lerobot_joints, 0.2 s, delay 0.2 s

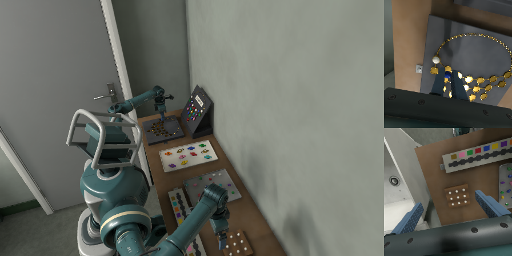R joints -10 123 30 112 -53 92 -145, 353 -326 237, 0 0 -100, 0 100 0, 110. L joints 93 87 -89 68 -91 93 -19, 363 653 61, 1 -1 -100, 0 -100 1, 14. Torso joints 254. Base. Camera 157 -792 1124, 21 75 -63, 95 -31 -5
{"right_j1.pos": -9.9, "right_j2.pos": 123.3, "right_j3.pos": 29.9, "right_j4.pos": 112.1, "right_j5.pos": -53.2, "right_j6.pos": 92.2, "right_j7.pos": -145.3, "right_grip.pos": 100, "left_j1.pos": 92.6, "left_j2.pos": 87.2, "left_j3.pos": -88.8, "left_j4.pos": 68.3, "left_j5.pos": -90.9, "left_j6.pos": 93.3, "left_j7.pos": -19.0, "left_grip.pos": 13, "t1.pos": 253.6, "forward.pos": 0.0, "left.pos": 0.0, "turn_left.pos": 0.0}

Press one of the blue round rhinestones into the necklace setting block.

{"right_j1.pos": -9.9, "right_j2.pos": 123.3, "right_j3.pos": 29.9, "right_j4.pos": 112.1, "right_j5.pos": -53.2, "right_j6.pos": 92.2, "right_j7.pos": -145.3, "right_grip.pos": 100, "left_j1.pos": 90.2, "left_j2.pos": 87.3, "left_j3.pos": -90.0, "left_j4.pos": 68.4, "left_j5.pos": -89.6, "left_j6.pos": 89.9, "left_j7.pos": -18.9, "left_grip.pos": 0, "t1.pos": 253.6, "forward.pos": -0.1, "left.pos": 0.2, "turn_left.pos": 0.0}
